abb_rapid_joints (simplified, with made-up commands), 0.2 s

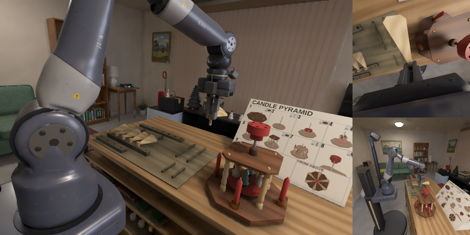R joints 17 26 82 0 72 -18, 485 -130 1125, -1 0 -100, 1 -100 0, 11. Torso joints 589. Base. Camera -52 -377 1287, 77 57 -30, 61 -79 7
MoveAbsJ [17.1,26.5,81.9,-0.1,71.9,-17.5], v10, fine, tool0;
g_MoveTo 11.4;
Set_torso [589.2];
Set_base [0.0,0.0,0.0];

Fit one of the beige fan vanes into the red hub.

MoveAbsJ [22.2,28.5,74.5,-0.2,77.3,-23.2], v300, fine, tool0;
g_MoveTo 9.5;
Set_base [0.1,0.2,0.0];
